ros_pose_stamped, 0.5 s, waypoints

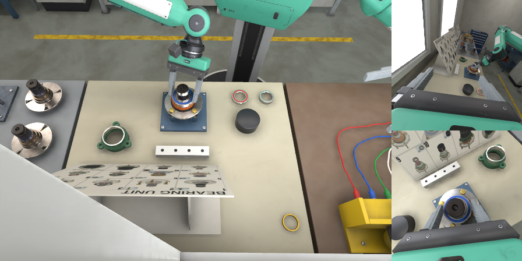R 488 -119 98, 55 -1 -83, -1 -100 0, 66. L 502 320 306, 40 -89 -24, -91 -41 3, 110. Camera 891 64 717, -43 -15 -89, -34 94 0
right_pose: {position: {x: 0.4875, y: -0.1190, z: 0.0984}, orientation: {x: 0.957, y: -0.005, z: 0.290, w: 0.001}}
right_gripper: {position: 0.0664}
left_pose: {position: {x: 0.5018, y: 0.3202, z: 0.3060}, orientation: {x: 0.668, y: -0.419, z: 0.511, w: 0.343}}
left_gripper: {position: 0.1100}

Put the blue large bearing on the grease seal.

right_pose: {position: {x: 0.4879, y: -0.1190, z: 0.0977}, orientation: {x: 0.957, y: -0.005, z: 0.289, w: 0.002}}
right_gripper: {position: 0.0774}
left_pose: {position: {x: 0.5016, y: 0.3202, z: 0.3060}, orientation: {x: 0.668, y: -0.419, z: 0.511, w: 0.342}}
